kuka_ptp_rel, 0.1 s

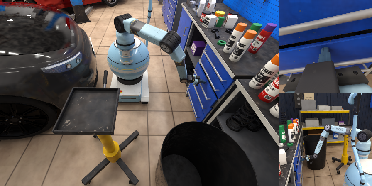R joints -42 84 28 89 -38 -50 -17, 448 780 92, 0 97 -26, 100 0 0, 0. Camera 1355 141 967, -65 0 -76, -1 100 1

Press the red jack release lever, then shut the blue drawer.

PTP_REL {A1 -0.09, A2 0.05, A3 0.04, A4 -0.23, A5 0.02, A6 0.15, A7 0.06}
GRIP(0.2)
